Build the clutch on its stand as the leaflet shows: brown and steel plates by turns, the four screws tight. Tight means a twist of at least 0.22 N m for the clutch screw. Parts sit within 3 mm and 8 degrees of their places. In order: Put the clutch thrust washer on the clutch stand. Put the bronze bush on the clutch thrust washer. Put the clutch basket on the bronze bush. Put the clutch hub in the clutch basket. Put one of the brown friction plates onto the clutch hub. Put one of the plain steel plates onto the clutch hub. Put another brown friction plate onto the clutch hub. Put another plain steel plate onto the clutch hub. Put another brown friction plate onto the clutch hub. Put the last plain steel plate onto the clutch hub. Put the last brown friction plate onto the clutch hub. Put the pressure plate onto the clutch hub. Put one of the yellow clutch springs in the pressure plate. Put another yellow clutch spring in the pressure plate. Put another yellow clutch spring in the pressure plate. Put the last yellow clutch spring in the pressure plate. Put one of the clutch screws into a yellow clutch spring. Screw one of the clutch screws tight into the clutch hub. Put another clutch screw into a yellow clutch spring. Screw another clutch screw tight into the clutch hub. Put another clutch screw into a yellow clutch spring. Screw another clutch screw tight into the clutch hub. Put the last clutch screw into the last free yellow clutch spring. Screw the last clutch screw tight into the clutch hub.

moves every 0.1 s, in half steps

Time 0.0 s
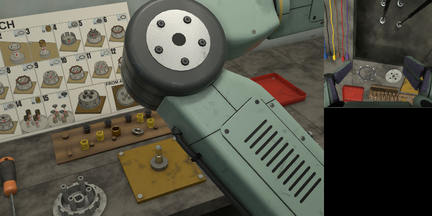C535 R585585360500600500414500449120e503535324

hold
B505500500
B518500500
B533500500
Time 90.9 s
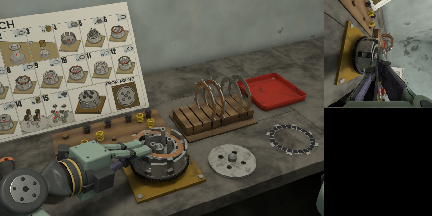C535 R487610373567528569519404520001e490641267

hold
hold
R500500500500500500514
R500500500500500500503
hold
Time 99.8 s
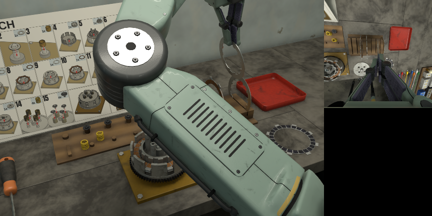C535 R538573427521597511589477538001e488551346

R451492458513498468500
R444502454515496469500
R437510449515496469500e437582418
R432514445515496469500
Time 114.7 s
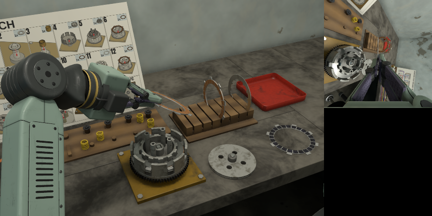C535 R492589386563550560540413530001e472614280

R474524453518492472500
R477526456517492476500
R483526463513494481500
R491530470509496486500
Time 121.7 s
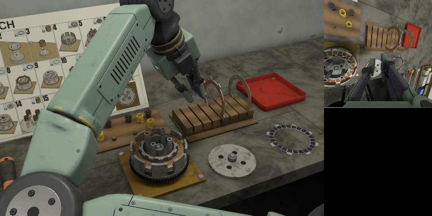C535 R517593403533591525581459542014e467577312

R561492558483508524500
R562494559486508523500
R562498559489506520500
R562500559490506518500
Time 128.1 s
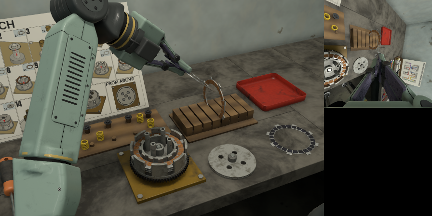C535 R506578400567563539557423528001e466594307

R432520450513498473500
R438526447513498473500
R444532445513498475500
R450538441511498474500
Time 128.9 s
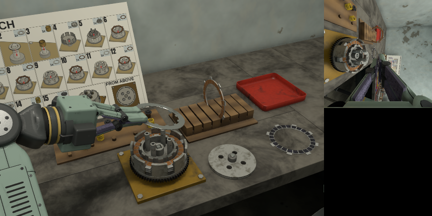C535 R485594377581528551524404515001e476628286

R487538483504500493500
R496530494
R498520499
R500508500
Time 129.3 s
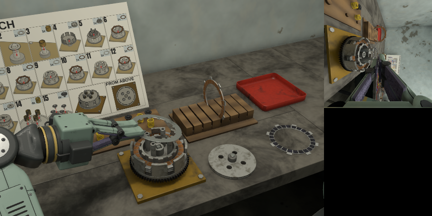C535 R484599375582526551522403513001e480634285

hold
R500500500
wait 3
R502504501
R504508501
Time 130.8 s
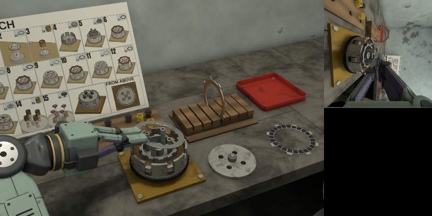C535 R485605376582526552521403514001e482637284

R501512498
R501510498
R500510500
R500512500
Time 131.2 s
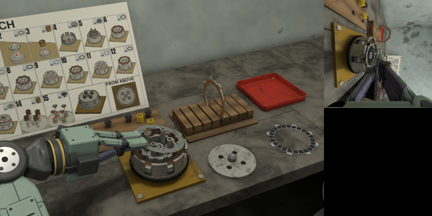C535 R485607376582525552521403514001e483639284

R500512500
R499512502
R501510503
R502510501
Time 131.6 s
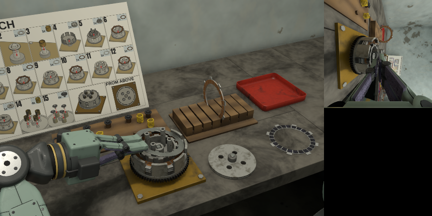C535 R485610376582525551521403514001e484640284

R501506498
hold
R500500500
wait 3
R498500499
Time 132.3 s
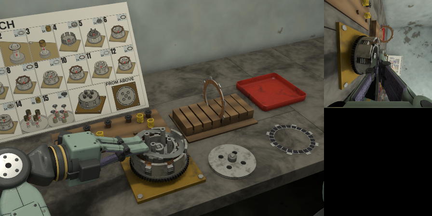C535 R486610376582525551521403514001e485641284

hold
hold
hold
R500500500500500500514
hold
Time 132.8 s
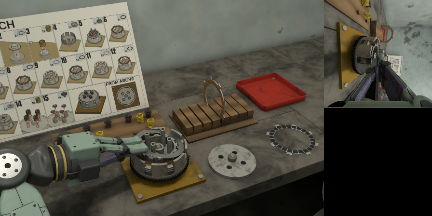C535 R485610376582525551521403514004e485641284

R500500500500500500504
hold
hold
hold
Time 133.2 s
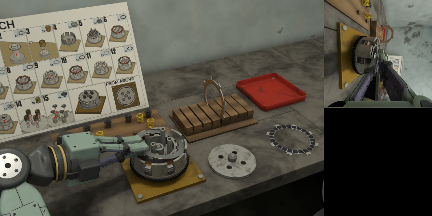C535 R485611376582525551521403514006e485641284

hold
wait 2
R493498496
R486496491
R482494490
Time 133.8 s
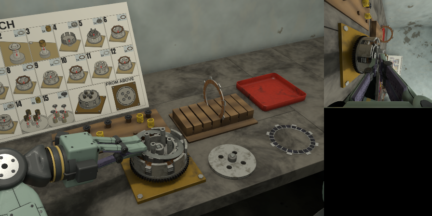C535 R484610375582525552521403514006e484640284

R482494490
R484496490
R486496491
R491498495
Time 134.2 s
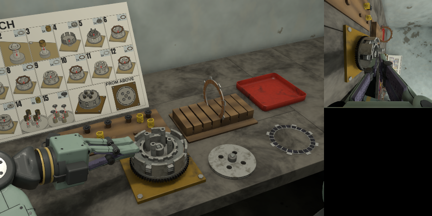C535 R480609373582525552521403514006e483638283

hold
hold
hold
R499494502499502504500
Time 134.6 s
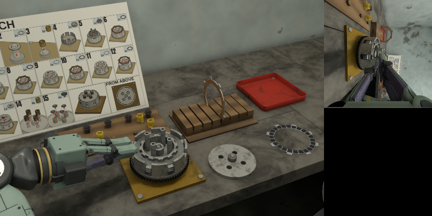C535 R480609373582526551522403514006e483638283

R499486504497502509500
R498476506492502516500
R498468506489502521503
R501462511487502527500e461424497
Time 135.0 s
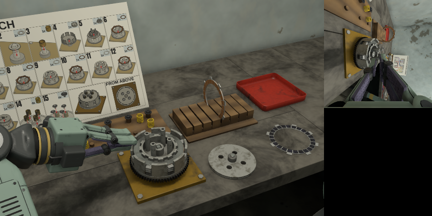C535 R480603374579539548534408520008e478630284

R507462517487504527500e460410495
R522468529486504529500
R534478537486504529500
R542486544486504529500
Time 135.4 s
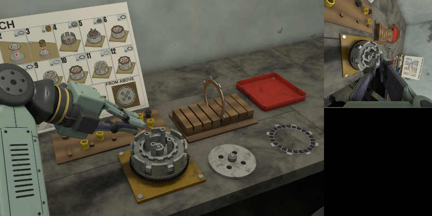C535 R485597381569560540554420527008e470613286

R548490546486504529503
R550490546485502531500
R550488546485502531504
R550490546486504529500
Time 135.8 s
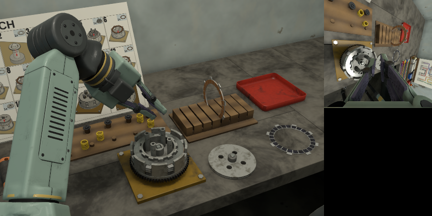C535 R495595391554578530571438534012e466599295

R552490547486504529500
R550490546486502529500
R551490549486502529500
R551490549487504527505
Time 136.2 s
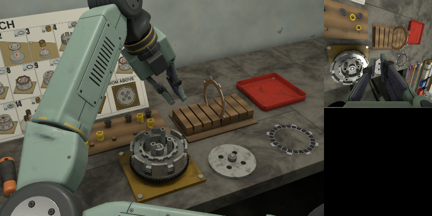C535 R507593401537591520583458537014e466583309

R549490548487504527500
R550492553489504528497e530410573
R551496555489504526500
R554500558490502524500e544430582
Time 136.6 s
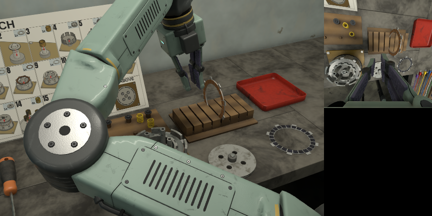C535 R518592413518598510590479538015e472566326

R557504562490502522500
R556508559491502520500
R554510558491502520500
R544512546492502516500
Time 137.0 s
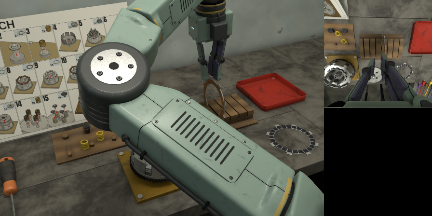C535 R529593425503600502593496537015e484556345

R530514529496502511500
R514514515
R504510508
R501506503500500500500
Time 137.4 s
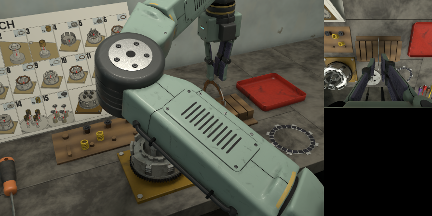C535 R532596428500600501593500537015e489555351

hold
hold
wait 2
R500502500
R500506500500500500503
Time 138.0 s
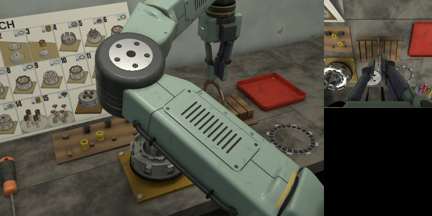C535 R532596428500600500593500537015e489555351

R500512500
R499516502500500500497
R499520502
R502520501501500498500
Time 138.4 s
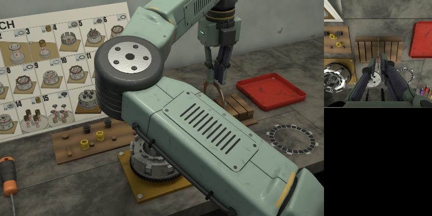C535 R532599429500600500593500537014e488557352

R502514501
R500508500
R500504500
R500502500
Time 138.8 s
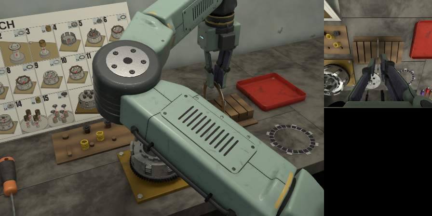C535 R532602429500600501593499537013e487558351

hold
hold
R500500500500500500486
hold
hold
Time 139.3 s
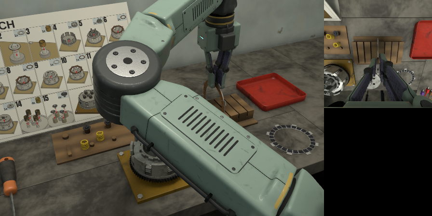C535 R532602429500600501593499537003e487558351

hold
hold
hold
hold
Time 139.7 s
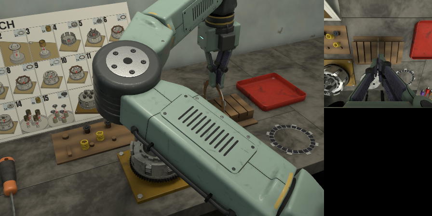C535 R532602429500600501593499537001e487558351

hold
hold
hold
R500496500
R500490500
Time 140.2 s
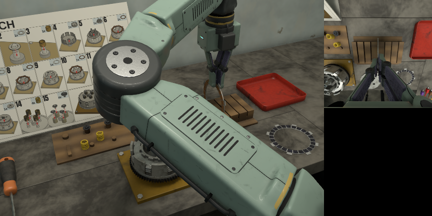C535 R532601429501600501593499537001e487558351

R498480499
R498470499
R499458497
R499450497
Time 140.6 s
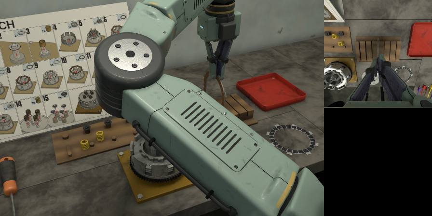C535 R532594428501600501593499537001e488555351

R490450492501498496500
R480458485506496489500
R467468474512494483500
R460478468516492478500
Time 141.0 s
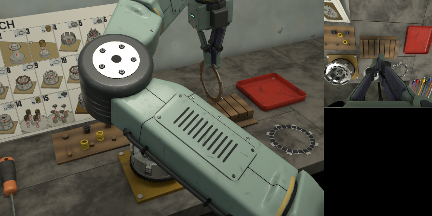C535 R527586424509599507591489539001e485553345

R456484462517492474500
R455486459515492473500
R453490457515492473500e452554423
R453494457517492474500
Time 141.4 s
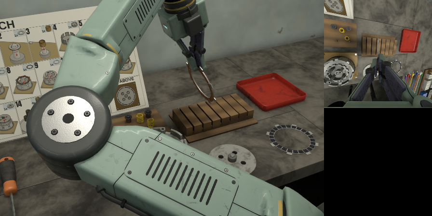C535 R517583415527594521584466542001e473562328

R453496459518492472500
R454494461515492473500
R456498460515492473500
R459504459517490474500
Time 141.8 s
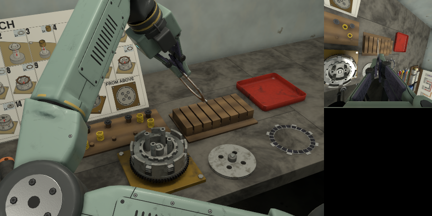C535 R507582406543583535573445541001e467575311

R459508452518490472500
R463510452518492472500
R463514452518492472500
R465518452517492474500
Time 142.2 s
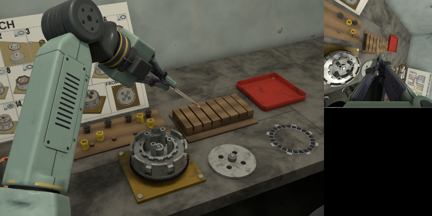C535 R499585396555567549557426537001e466593294

R465520452517492474500
R469518454517492474500
R470520456517492474500
R472520457517492474500
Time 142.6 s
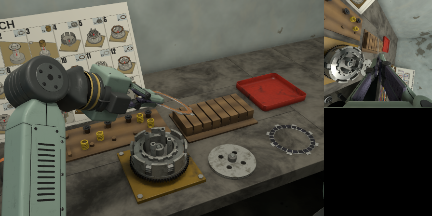C535 R493589386563548561539413529001e471612281

R471522454517492474500
R471522454517492474500
R478524459514494477500
R485526463510496482500
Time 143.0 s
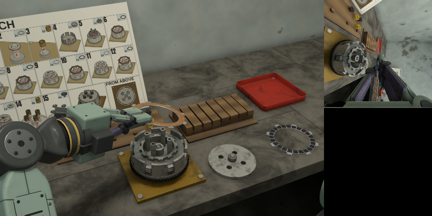C535 R487594377566529569521404520001e481630272

R491526472506498489500
R496526480504498495500
R500522487
R501516492
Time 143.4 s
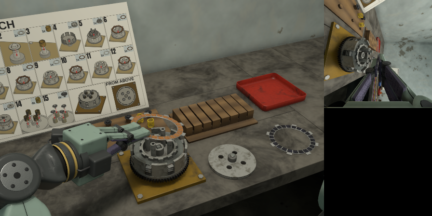C535 R486599373566524571517403517001e487638269

hold
hold
hold
R500500500501500498500
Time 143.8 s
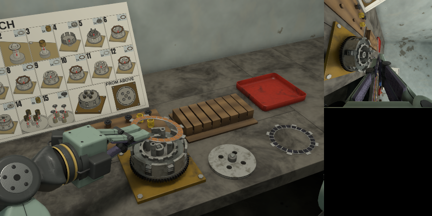C535 R486600372566524571517403518001e488638269

hold
hold
R500502500
R502508501
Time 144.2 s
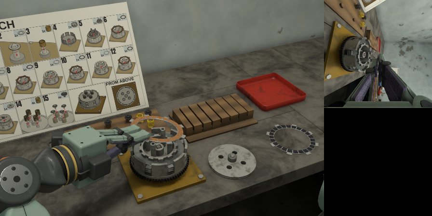C535 R486600372566524571516403517001e488638269

R502510501
R502512501
R502512501
R501512503
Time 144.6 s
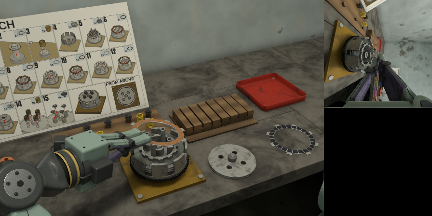C535 R487603373566524571516403517001e489640269

R501510503
R500510500
R500510500
R500510500
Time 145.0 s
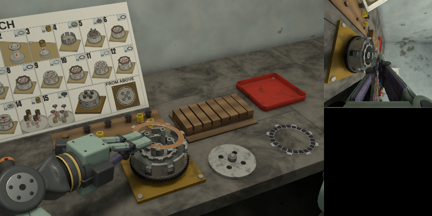C535 R487605373566524571516403517001e490641269

R500510500
R500510500
R500512500
R500512500
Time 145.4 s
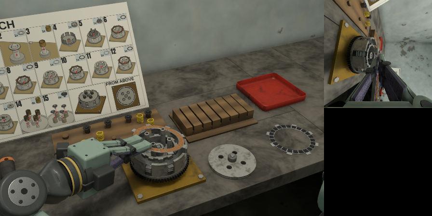C535 R487607373566524571516403517001e492643269

R500512500
R500510500
R500510500
R498510499
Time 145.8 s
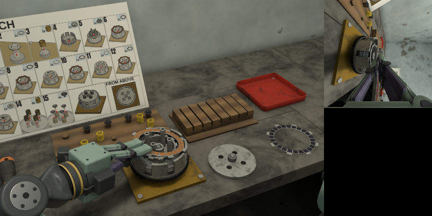C535 R487610373566524571516403517001e493644269

hold
hold
hold
R502502501
hold
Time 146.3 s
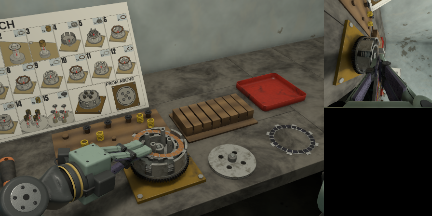C535 R487610373566524571516403517001e493645269

R502502501
hold
hold
hold
R500500500500500500514
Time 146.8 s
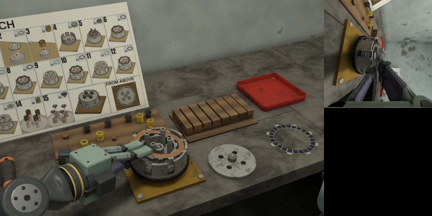C535 R487610373566524571516403517002e493645269

R500500500500500500503
hold
hold
hold
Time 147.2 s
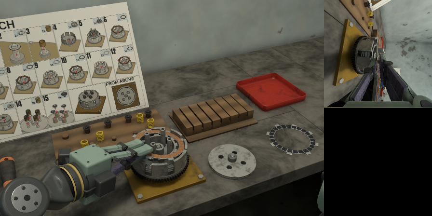C535 R487610373566524571516403517008e493645269

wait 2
R494498494
R489498490
R487496487
R486494485
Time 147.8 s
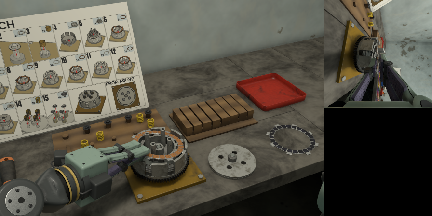C535 R485610371566523571516403517008e493644269

R486494485
R487494487
R494498494
R499500497
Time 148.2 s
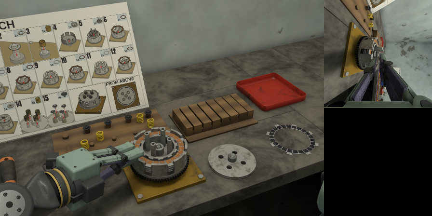C535 R483609368566524571516403517008e493643267

R500500500
hold
R500498500500500500504
R500494500501504503500
R500488500502508507507
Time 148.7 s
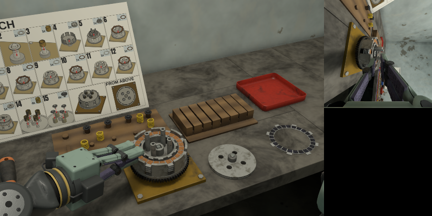C535 R483608368567524570517403517012e492642268

R502478501502514513500
R502468501502518518504
R502462501504522520500
R503460499505524523506
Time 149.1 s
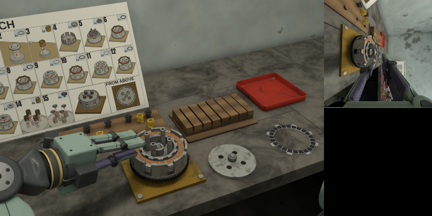C535 R483602368572531562530405512022e484634271

R506468500505524523500
R509476503505524523507
R515486507503526522500
R518492508503526522505
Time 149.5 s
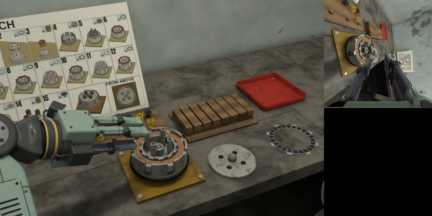C535 R485597369576542549548412501034e477624276

R520496509505524523500
R520496509505524523507e480464521
R520498509505524523500e479450512
R520498509503526522506e478442508
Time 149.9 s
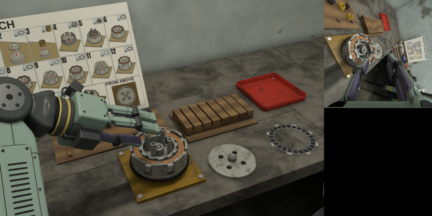C535 R489596371576554537561422489047e472616281

R520498509503526522500e478438508
R518498510506524521506e481438506
R518496508505524523500e485436508
R518496508505524523507e487436508
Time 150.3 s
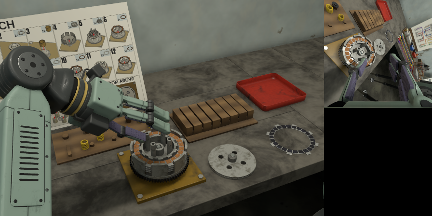C535 R494595373572565524569433474058e468602283

R518498508505524523500e490434509
R518498508503524522505e492438512
R518496508505524523500
R518498508505524523507e496452520
